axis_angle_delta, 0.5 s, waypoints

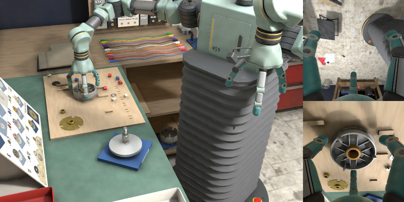R 402 -503 823, 0 0 -100, -46 89 0, 120, tips 0 -68 147, 59 34 146, -58 34 147. L 401 271 1133, 0 0 -100, 0 -100 0, 142, tips 0 82 147, 71 -41 147, -71 -41 147. Base. Camera 1159 589 1601, -62 -57 -54, -68 73 2

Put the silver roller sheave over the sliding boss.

right position: 0.0 0.0 -0.6; rotation: -0.17 -0.98 0.14 0.1; gripper: 10.8; thumb: 0.0 0.8 0.0; index: -0.5 -0.3 0.0; middle: 0.4 -0.3 0.0
left position: 0.0 0.0 0.0; rotation: -0.61 -0.79 0.01 0.1
base: 0.0 0.0 0.0
